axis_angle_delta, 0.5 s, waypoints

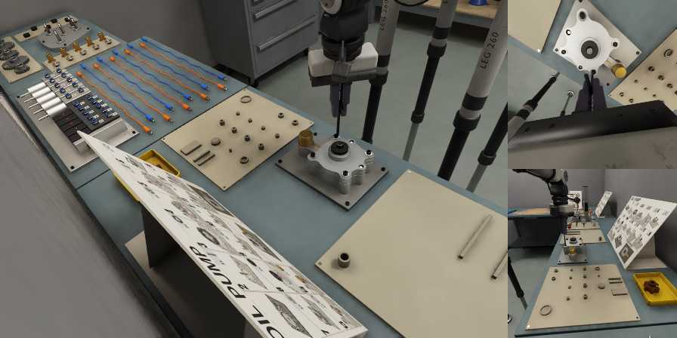R 543 118 127, -2 0 -100, 87 -49 -2, 4. Base. Camera 923 521 527, -28 -65 -71, -85 51 -13

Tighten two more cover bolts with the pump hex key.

position: 0.0 0.0 -0.2; rotation: -0.02 0.01 -1.00 9.5; gripper: 0.0
